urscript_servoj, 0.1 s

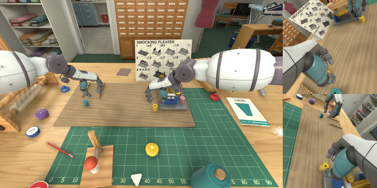R joints 116 46 -110 105 91 -36 -3, 703 -81 82, 0 0 -100, 50 87 0, 34, tips 21 30 153, 34 85 155, 9 86 154. L joints 112 59 -103 95 100 -41 -18, 762 281 94, 1 0 -100, -67 74 -1, 34, tips 22 -31 153, 34 -85 155, 9 -85 154. Torso joints 490. Base. Head 0 41. Camera 194 0 583, 75 0 -66, 0 -100 0
servoj([2.0316, 0.8055, -1.9250, 1.8310, 1.5849, -0.6215, -0.0510]) # right
rq_move(181) # right
set_thumb([0.021, 0.030, 0.153]) # right
set_index([0.034, 0.085, 0.155]) # right
set_middle([0.009, 0.086, 0.154]) # right
servoj([1.9570, 1.0380, -1.7965, 1.6662, 1.7422, -0.7212, -0.3131]) # left
rq_move(182) # left
set_thumb([0.022, -0.031, 0.153]) # left
set_index([0.034, -0.085, 0.155]) # left
set_middle([0.009, -0.085, 0.154]) # left
set_torso([0.490])
set_base([0.000, 0.000, 0.0000])
set_head([-0.0001, 0.7223])

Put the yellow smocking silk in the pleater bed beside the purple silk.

servoj([2.0330, 0.8059, -1.9247, 1.8312, 1.5866, -0.6238, -0.0520]) # right
rq_move(182) # right
servoj([1.9337, 1.0994, -1.7795, 1.6469, 1.8202, -0.7441, -0.4539]) # left
rq_move(183) # left
set_base([0.000, 0.000, -0.0001])
set_head([-0.0001, 0.7244])
